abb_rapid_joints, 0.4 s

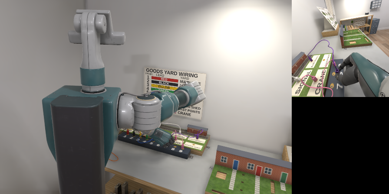R joints 90 37 -127 106 -120 108 41, 486 -290 77, 55 -44 -71, -63 -78 0, 1, tips 16 35 124, 16 57 125, 7 45 62, -10 43 56, -22 42 51. Torso joints 728. Camera -616 -199 675, 95 4 -30, 5 -100 2
MoveAbsJ [89.9,36.7,-127.2,106.2,-120.0,107.6,41.4], vmax, fine, tool0;
g_MoveTo 1.2;
Set_thumb [15.6,34.6,124.0];
Set_index [16.5,56.5,125.4];
Set_middle [6.8,45.1,62.2];
Set_ring [-9.9,43.4,55.7];
Set_little [-21.9,41.9,50.6];
Set_torso [728.2];

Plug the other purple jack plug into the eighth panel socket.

MoveAbsJ [89.9,36.8,-127.5,105.7,-120.6,107.2,41.0], vmax, fine, tool0;
g_MoveTo 0.0;
Set_thumb [17.4,46.0,120.7];
Set_index [18.1,45.2,121.1];
Set_middle [6.8,45.1,62.1];
Set_ring [-10.1,42.8,55.4];
Set_little [-21.2,41.1,51.3];
